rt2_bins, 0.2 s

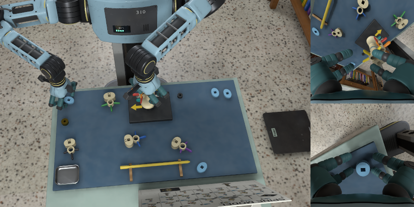R 310 -292 4, 0 0 -100, -90 44 0, 39, tips 19 -28 112, 19 28 112, -19 28 112, -19 -28 112. L 455 45 229, -12 12 -98, -77 -64 2, 36, tips 19 26 112, 19 -26 112, -19 -26 112, -19 26 112. Base. Camera 1106 1 1219, -53 5 -85, 8 100 1

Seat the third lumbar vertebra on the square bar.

0 128 128 128 128 128 128 165 128 128 128 128 128 128 128 128 128 128 128 128 125 128 129 129 128 167 168 128 128 128 128 128 128 128 128 128 128 128 128 128 128 128
